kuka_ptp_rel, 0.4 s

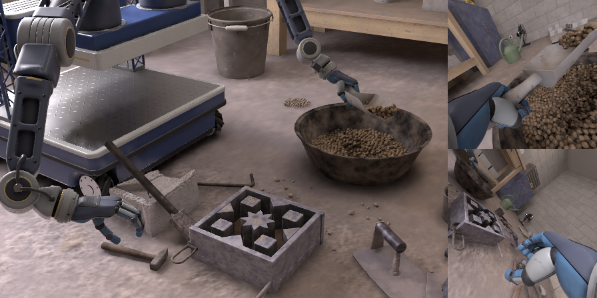R joints 56 99 -4 38 -109 -79 43, 648 -507 199, 36 31 -88, 67 58 47, 40, tips 12 13 104, 18 66 105, 3 66 105, -10 67 102. L joints 70 96 37 85 -32 -22 -6, 692 415 146, 35 -33 -88, -82 -56 -11, 0, tips 14 -41 100, 14 -54 105, 5 -29 63, -7 -26 57. Torso joints 80. Camera 1356 -1100 830, -54 71 -45, 80 59 -4

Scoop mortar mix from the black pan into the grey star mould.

R: GRIP(39.9)
L: SET_thumb({thumb_x 3.2, thumb_y -23.2, thumb_z -11.5})
L: SET_index({index_x 3.0, index_y 23.7, index_z -11.2})
L: SET_middle({middle_x 0.0, middle_y -1.3, middle_z 2.1})
L: SET_ring({ring_x -0.9, ring_y -0.6, ring_z 1.5})
